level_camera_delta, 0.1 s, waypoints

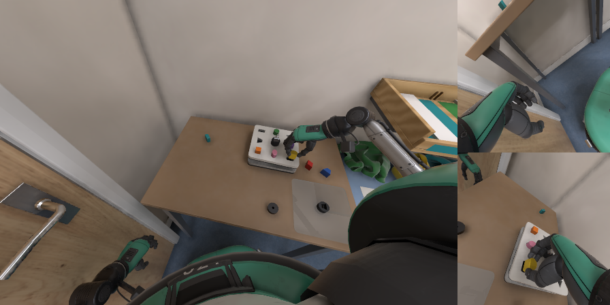R 260 450 364, 0 100 1, -91 -1 42, 20, tips 15 29 124, 24 63 125, 6 65 125, -10 43 56, -22 42 51. L -289 707 61, -1 100 0, -21 -1 -98, 40, tips 15 -19 125, 21 -74 125, 4 -74 125, -12 -75 122, -27 -77 109. Base. Camera 1352, 1 78 63, 100 -2 0

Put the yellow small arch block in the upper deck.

R499506502500501499486t501519495i498492498m500490496r500500500l500500500 L500500500500498500499t501500499i500500500m500499500r500500500l500500500 B500500500
